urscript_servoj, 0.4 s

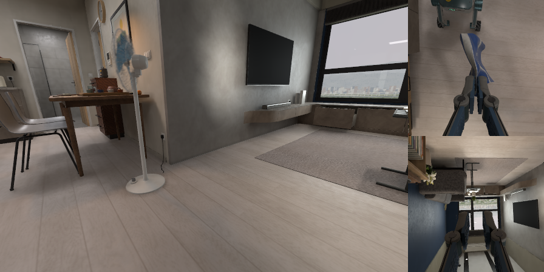R joints 29 -2 -28 129 -14 -95 18, 535 -66 1044, 88 8 -46, -9 100 0, 19. L joints 119 31 -100 98 120 -97 68, 439 123 1107, -18 5 -98, -4 100 6, 2. Torso joints 351. Base. Camera 726 231 788, 65 71 -26, 74 -68 -2
servoj([0.5051, -0.0432, -0.4915, 2.2429, -0.2383, -1.6517, 0.3131]) # right
rq_move(206) # right
servoj([2.0714, 0.5475, -1.7536, 1.7077, 2.1004, -1.7011, 1.1842]) # left
rq_move(248) # left
set_torso([0.351])
set_base([0.000, 0.000, 0.0000])

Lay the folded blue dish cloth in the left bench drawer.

servoj([0.5067, -0.0431, -0.4892, 2.2345, -0.2358, -1.6466, 0.3137]) # right
servoj([2.0679, 0.5446, -1.7553, 1.6981, 2.0982, -1.7019, 1.1785]) # left
rq_move(255) # left
set_base([0.022, 0.000, 0.0184])
